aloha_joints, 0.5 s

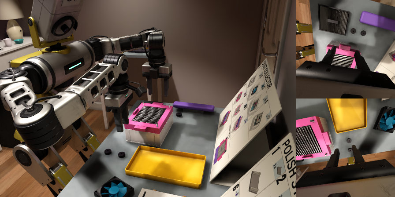R joints 88 37 -77 121 -85 101 -100, 347 -105 923, 1 0 -100, 8 -100 0, 40. L joints 93 45 -81 116 -83 99 162, 381 156 931, 0 0 -100, 100 1 0, 58. Torso joints 325. Base. Camera 710 -734 1351, -35 83 -43, 93 36 -6
[1.626, 0.788, -1.421, 2.031, -1.451, 1.724, 2.836, 0.52, 1.540, 0.638, -1.342, 2.112, -1.488, 1.765, -1.741, 0.36, 0.325, 0.000, 0.000, 0.000]

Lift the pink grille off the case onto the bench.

[1.614, 0.791, -1.428, 2.036, -1.465, 1.714, 2.836, 0.52, 1.567, 0.579, -1.346, 2.051, -1.474, 1.774, -1.360, 0.37, 0.325, 0.000, 0.000, 0.000]
